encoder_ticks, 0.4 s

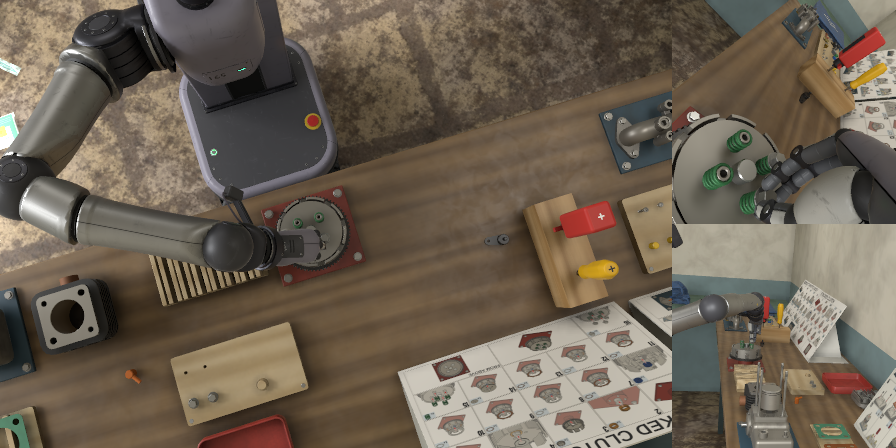R joints 121 37 71 103 -55 -51 -19, 456 33 119, 0 -2 -100, 25 97 -2, 6, tips 13 30 104, 20 48 105, 5 48 106, -8 34 49. Torso joints 621. Base. Camera 548 61 1122, -11 3 -99, 31 95 0
3425,2466,2857,3223,1418,1472,1836,6,13,30,104,20,48,105,5,48,106,-8,34,49,621,0,0,2048

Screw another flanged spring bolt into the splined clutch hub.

3730,2305,2601,3382,1128,1604,2775,0,14,43,100,19,43,103,5,39,102,-8,36,47,621,0,0,2048
